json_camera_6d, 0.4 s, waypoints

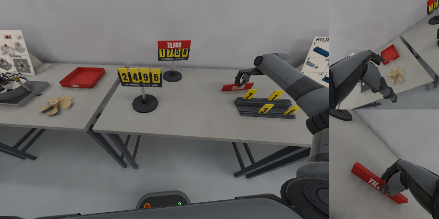R 483 -163 713, 0 67 74, -15 -73 66, 6, tips 16 36 124, 25 59 125, 6 58 125, -13 40 61. L -553 -160 268, 0 67 74, 8 74 -67, 96, tips 17 13 122, 29 -106 123, 6 -107 125, -18 -107 121. Base. Camera 464, 0 -67 -74
{"right": {"position": [0.483, -0.163, 0.713], "rotation": [-0.988, 0.113, -0.103, -0.153, -0.732, 0.663], "gripper": 0.006, "thumb": [0.016, 0.036, 0.124], "index": [0.025, 0.059, 0.125], "middle": [0.006, 0.058, 0.125], "ring": [-0.013, 0.040, 0.061]}, "left": {"position": [-0.553, -0.160, 0.268], "rotation": [0.997, -0.058, 0.053, 0.079, 0.739, -0.669], "gripper": 0.096, "thumb": [0.017, 0.013, 0.122], "index": [0.029, -0.106, 0.123], "middle": [0.006, -0.107, 0.125], "ring": [-0.018, -0.107, 0.121]}, "base": [0.000, 0.000, 0.000]}

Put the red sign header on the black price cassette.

{"right": {"position": [0.483, -0.179, 0.693], "rotation": [-0.990, 0.107, -0.097, -0.144, -0.735, 0.662], "gripper": 0.000, "thumb": [0.021, 0.071, 0.106], "index": [0.024, 0.041, 0.117], "middle": [0.006, 0.040, 0.115], "ring": [-0.013, 0.041, 0.057]}, "left": {"position": [-0.553, -0.159, 0.267], "rotation": [0.997, -0.059, 0.053, 0.079, 0.739, -0.669], "gripper": 0.096, "thumb": [0.017, 0.013, 0.122], "index": [0.029, -0.106, 0.123], "middle": [0.006, -0.107, 0.125], "ring": [-0.018, -0.107, 0.121]}, "base": [0.000, 0.000, 0.000]}
